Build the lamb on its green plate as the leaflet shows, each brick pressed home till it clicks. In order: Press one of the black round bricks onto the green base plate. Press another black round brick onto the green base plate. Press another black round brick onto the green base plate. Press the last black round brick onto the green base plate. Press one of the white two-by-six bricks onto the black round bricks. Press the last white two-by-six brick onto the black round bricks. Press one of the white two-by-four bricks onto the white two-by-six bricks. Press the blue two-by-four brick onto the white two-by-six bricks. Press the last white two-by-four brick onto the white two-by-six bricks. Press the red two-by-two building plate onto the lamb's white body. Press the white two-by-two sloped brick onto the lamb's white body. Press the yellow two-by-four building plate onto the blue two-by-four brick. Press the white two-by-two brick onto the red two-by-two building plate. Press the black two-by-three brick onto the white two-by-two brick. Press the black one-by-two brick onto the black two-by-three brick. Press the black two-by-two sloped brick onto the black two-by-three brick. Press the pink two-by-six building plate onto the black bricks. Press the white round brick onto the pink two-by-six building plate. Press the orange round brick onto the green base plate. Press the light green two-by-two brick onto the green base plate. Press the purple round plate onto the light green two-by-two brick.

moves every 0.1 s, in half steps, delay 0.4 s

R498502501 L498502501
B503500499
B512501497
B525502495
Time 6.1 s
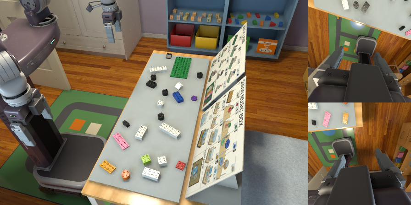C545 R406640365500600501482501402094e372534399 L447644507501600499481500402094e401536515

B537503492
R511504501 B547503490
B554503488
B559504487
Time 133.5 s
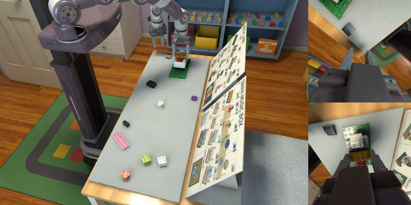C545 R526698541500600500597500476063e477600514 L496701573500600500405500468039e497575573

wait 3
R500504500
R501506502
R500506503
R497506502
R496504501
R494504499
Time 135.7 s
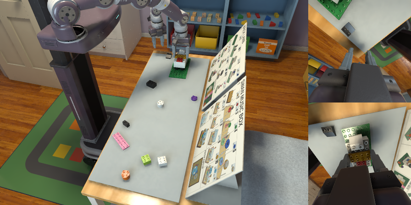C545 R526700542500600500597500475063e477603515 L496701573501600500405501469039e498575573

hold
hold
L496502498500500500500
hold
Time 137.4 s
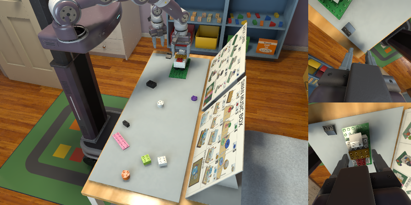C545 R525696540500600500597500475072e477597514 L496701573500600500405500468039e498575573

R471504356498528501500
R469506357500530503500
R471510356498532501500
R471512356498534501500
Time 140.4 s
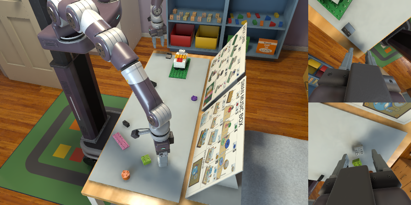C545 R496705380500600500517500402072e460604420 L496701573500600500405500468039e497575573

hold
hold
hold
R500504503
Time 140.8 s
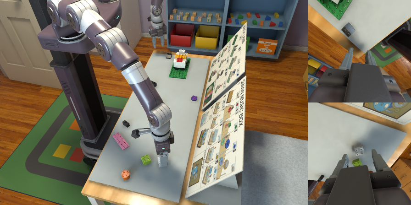C545 R496705380500600500517500402070e460604420 L496701573500600500405500468039e497575573

R502512503
R502522503
R500530503500498500500
R500532503
R500530503500500500500
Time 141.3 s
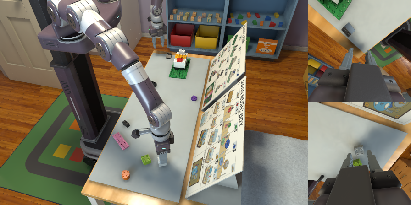C545 R496705381500600500517500402046e460604420 L496701573500600500405500468039e497575573

R498524501
R498518501
R500510500
R500504500
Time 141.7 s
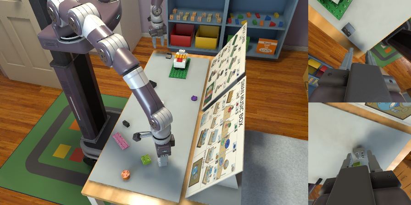C545 R497710381500600500518500402046e460611420 L496701573500600500405500468039e497575573

hold
hold
R498500501500500500460
R498500501500500500460
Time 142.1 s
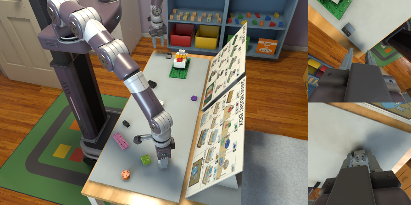C545 R497714381499600500518500402046e460615421 L496701573500600500405500468039e497575573

R498502501500500500460
hold
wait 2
R498500501500500500490
R500500500500500500490
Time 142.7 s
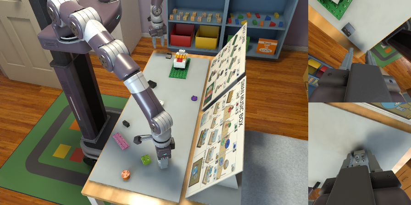C545 R497714381499600500518500402046e459615421 L496701573500600500405500468039e497575573

R500500500500500500490
hold
R499494506
R500480510
R506470538499502498500
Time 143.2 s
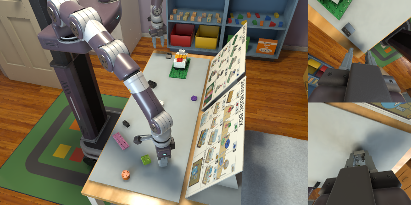C545 R497714381499600500518500402031e459616421 L496701573500600500405500468039e497575573

R515468582500504500500
R520472615500506500500
R521474630503508500500
R522474634503510500500
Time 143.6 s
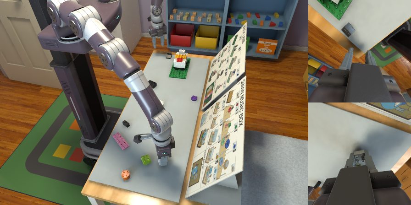C545 R497712382500600500518500402031e460612421 L496701573500600500405500468039e497575573

R523476636503512500500
R522478634503512500500
R522480634504512499500
R522480634503512498500
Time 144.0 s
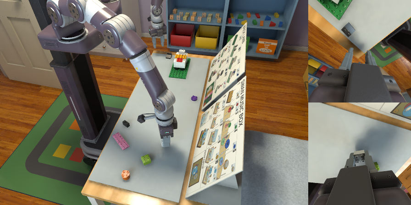C545 R501706402500600499514499401031e467595430 L496701573500600500405500468039e497575573

R522480634502512499500
R523480636503512500500
R522482634503514500500
R524482633503514500500
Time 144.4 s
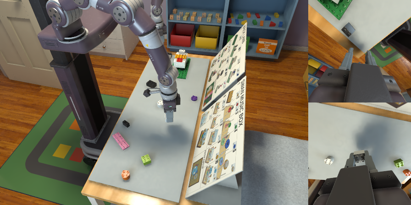C545 R506701431500600499505499400031e473585446 L496701573500600500405500468039e497575573

R524482633503512500500
R523484636502512499500
R523484636502512499500
R523486636503512500500
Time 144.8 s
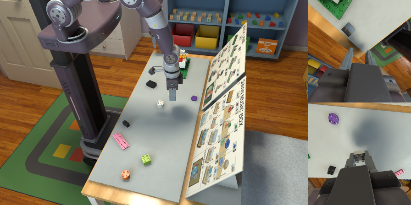C545 R510696459500600499495499400031e478579465 L496701573500600500405500468039e497575573

R525486635504512499500
R524488633503512498500
R524490633502510499500
R520494625502508499500
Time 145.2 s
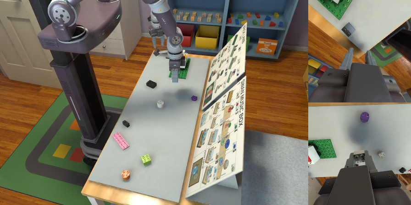C545 R516692490500600499485499401031e479578488 L496701573500600500405500468039e497575573

R517500608502508499500
R514506580
R508510550
R504510525
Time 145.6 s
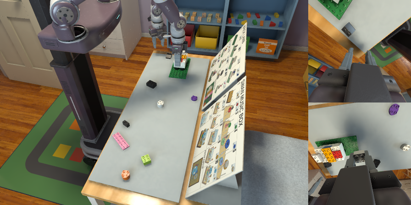C545 R520690515500600499479499402031e478580501 L496701573500600500405500468039e497575573

R500506510502502499500
hold
hold
hold
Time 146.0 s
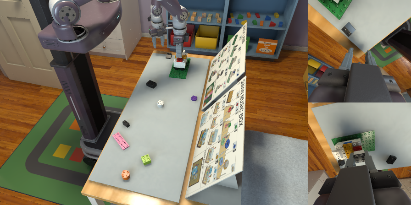C545 R523691533500600499475499403031e477588511 L496701573500600500405500468039e497575573

hold
hold
R498502497
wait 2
R499500498
hold
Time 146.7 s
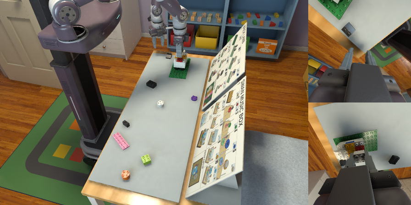C545 R523691534500600499474500403031e477588511 L496701573500600500405500468039e497575573

R499502498
R501512494
R502522493
R501522494
R499514498
R499506498
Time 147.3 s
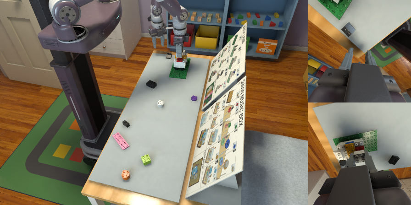C545 R524691533500600499474500403031e477589511 L496701573500600500405500468039e497575573

hold
hold
R497502500
hold
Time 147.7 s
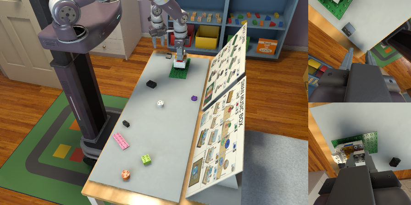C545 R524695532500600499474499403031e478592510 L496701573500600500405500468039e497575573

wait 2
R499504498
R500506500
R498506501
R495504504
R493506500
R493506498
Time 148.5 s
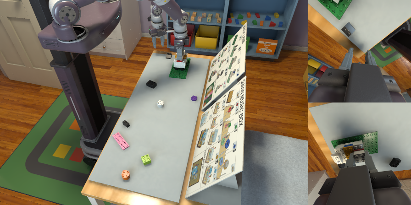C545 R524696532500600499474499403031e478593510 L496701573500600500405500468039e497575573

R495506496
R496506495
hold
R498508497
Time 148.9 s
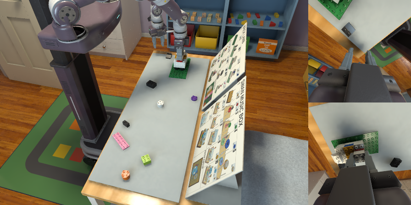C545 R524696533501600499475500403031e478593511 L496701573500600500405500468039e497575573

R499516498
R498526497
R498532497
R498536497
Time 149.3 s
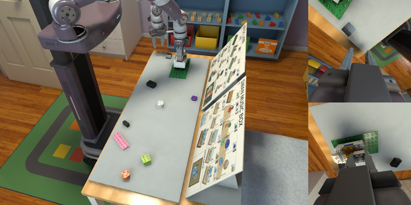C545 R524696533500600500474500403031e478593510 L496701573500600500405500468039e497575573

hold
hold
R496514498
R496504498
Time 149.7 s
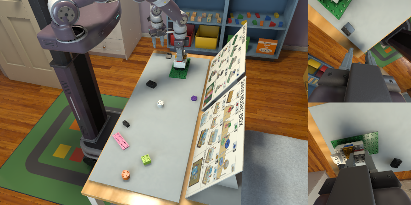C545 R524697533501600500475500403031e478594510 L496701573500600500405500469039e498575573

R496502498
hold
hold
hold
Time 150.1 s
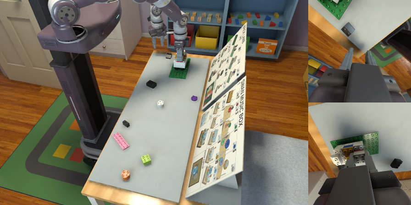C545 R524697533500600500475500403031e478595510 L496701573500600500405500468039e498575573

R496502498500500500510 L497502500500500500506
R496502498500500500509
hold
hold
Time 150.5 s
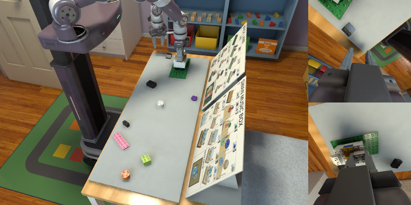C545 R524697533500600500475500403031e478594510 L496701573500600500405500468039e497575573

R499498498 L498500497
R499482498 L497498490501498502500
R495464494500498500500 L493498478501496504500
R475454464500490500500 L490498457500492507500
R451458429501482502500 L487500440501490512500
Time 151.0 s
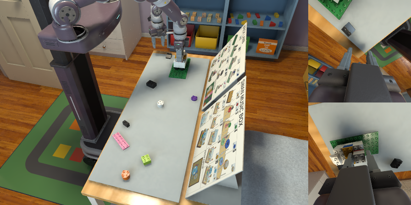C545 R524697533500600499475500403040e478594510 L496701573500600500405500468045e498575573

R433472403501474502500e491444472 L485502431503486508500e508496428
R426492390500470500500 L485504428504484502500
R423506386500468500500 L488504429503482500500
R420514385498466501500 L487504427502480499500
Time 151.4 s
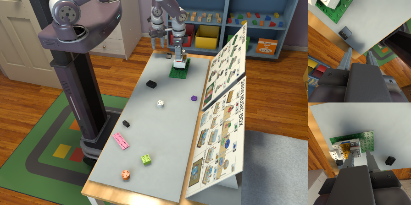C545 R521690528501600500479500402040e477586509 L495701566496600500407496464045e498575568

R422516388498464501500 L487506430503480498500
R424520387498462501500 L487506430503480498500
R424522387498460501500 L488506429502478499500
R424524387498460501500 L489506430502478499500
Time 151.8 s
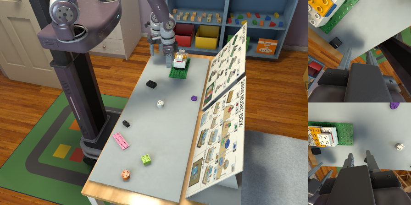C545 R506688505501600501501501400040e473572497 L492701551493600502412495453045e497575551

R425526389498462501500 L489508430502480499500
R424528387497462502500 L491508432502480499500
R422530388498464501500 L492508430500480497500
R426530393500466500500 L493506428500482497500
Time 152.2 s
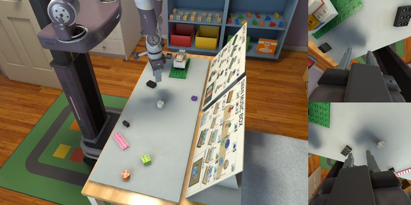C545 R490692481501600501529501404040e471569482 L490702535494600504420498440045e492576535

R437526402500470500500 L493506432502484499500
R444522410497474500500 L495506441503486498500
R450522418496478501500 L493506448499488496500
R453522422497482502500 L492508450496490495500
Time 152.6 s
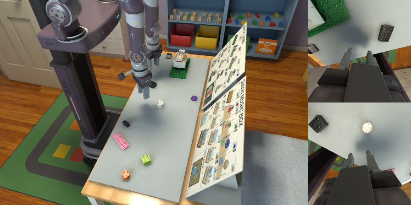C545 R474698458500600501553501415040e469572462 L487703520495600504430499429045e485577523

R458520432498486501500 L494508456494492495500
R470516450497490500500 L497508470492496493500
R484510469 L497506482491500494500
Le513490477
